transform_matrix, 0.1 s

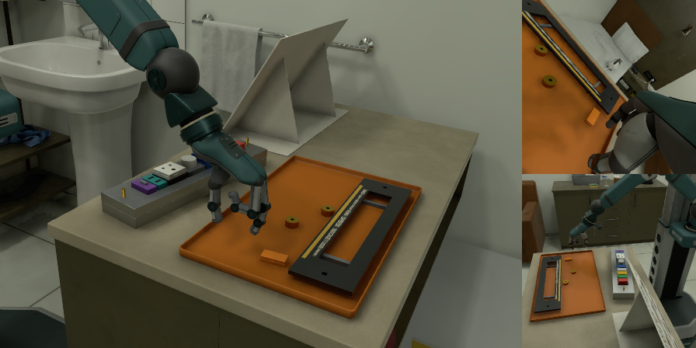R 39 -667 70, -8 1 -100, 5 -100 -1, 30, tips 15 15 124, 15 78 126, 6 43 74. Base. Camera -567 -992 475, 82 39 -43, 46 -89 6
matrix: 0.996 0.053 -0.075 0.039 0.053 -0.999 0.005 -0.667 -0.075 -0.009 -0.997 0.070; gripper: 0.030; thumb: 0.015 0.015 0.124; index: 0.015 0.078 0.126; middle: 0.006 0.043 0.074
base: 0.000 0.000 0.000

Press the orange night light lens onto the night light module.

matrix: 0.992 0.088 -0.086 0.049 0.087 -0.996 -0.011 -0.692 -0.087 0.003 -0.996 0.061; thumb: 0.015 0.016 0.124
